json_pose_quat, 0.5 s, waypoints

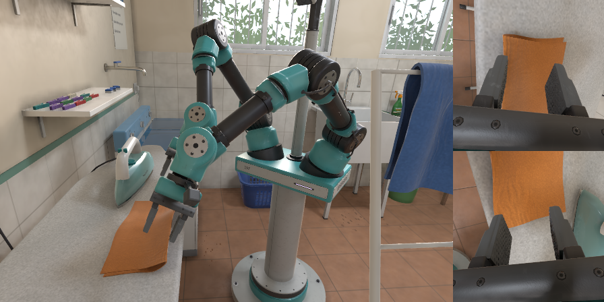R 698 -70 967, 62 1 -79, 59 -67 45, 47. L 865 81 953, 57 -2 -82, 58 -70 42, 47. Camera 1158 467 1308, -75 -56 -35, -61 79 3
{"right": {"position": [0.698, -0.070, 0.967], "rotation": [0.127, 0.864, 0.383, 0.300], "gripper": 0.047}, "left": {"position": [0.865, 0.081, 0.953], "rotation": [0.125, 0.880, 0.367, 0.274], "gripper": 0.047}}

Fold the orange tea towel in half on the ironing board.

{"right": {"position": [0.665, -0.095, 1.012], "rotation": [0.049, 0.895, 0.377, 0.234]}, "left": {"position": [0.835, 0.043, 0.961], "rotation": [0.037, 0.920, 0.323, 0.220]}}
